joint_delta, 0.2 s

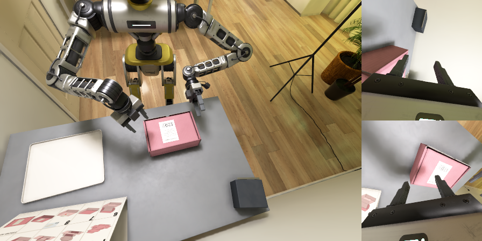R joints 67 22 -59 93 74 -95 17, 472 -29 188, 5 29 -96, -72 68 16, 66. L joints 34 64 -84 139 -38 -87 10, 407 248 157, 96 19 -20, 20 4 98, 66. Torso joints 393. Base. Camera 802 78 801, -47 10 -87, 9 99 6

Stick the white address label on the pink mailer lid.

done
